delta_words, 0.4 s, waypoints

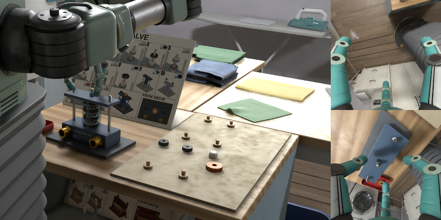R -183 394 1304, 0 100 2, -47 2 -88, 80, tips 0 -50 146, 41 24 146, -41 23 146. L -612 253 1231, 0 100 0, 99 0 -15, 142, tips 0 82 147, 71 -41 147, -71 -41 147. Base. Camera 1429, 2 33 95, 100 -7 0

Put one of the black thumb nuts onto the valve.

R right 45 up 29 away 1 tipnear 1 ccw 17 close 6t500507500i497499500m503499500 L left 1 B500500500
